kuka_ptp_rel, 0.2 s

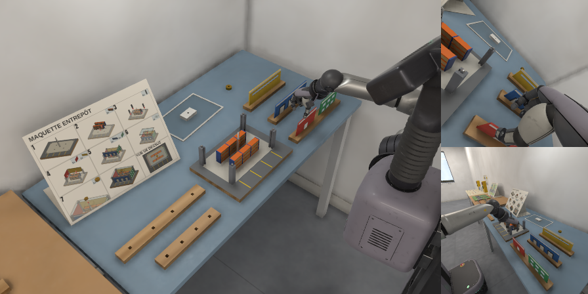R joints 140 102 39 108 -120 -60 36, 448 -433 867, 0 1 -100, 94 -34 0, 24, tips 13 14 104, 13 65 105, 5 36 62, -9 34 55. Torso joints 715. Base. Camera 38 682 1809, 40 -60 -69, -84 -55 -1

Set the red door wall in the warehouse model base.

PTP_REL {A1 -0.19, A2 1.20, A3 0.41, A4 -6.95, A5 8.90, A6 3.37, A7 -16.72}
GRIP(23.7)
